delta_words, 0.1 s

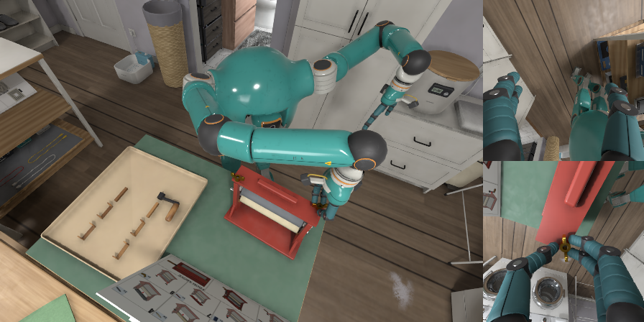R 234 544 255, 0 100 0, 7 0 100, 13, tips 0 -16 146, 12 16 147, -12 13 147. L 554 600 655, 0 100 0, -76 0 -65, 126, tips 0 75 145, 12 -74 147, -12 -74 147. Base. Camera 782, 4 81 58, 100 -5 0

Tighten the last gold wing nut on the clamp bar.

R right 0 close 7t500505500i500495500m500500500 L right 0 B500500500
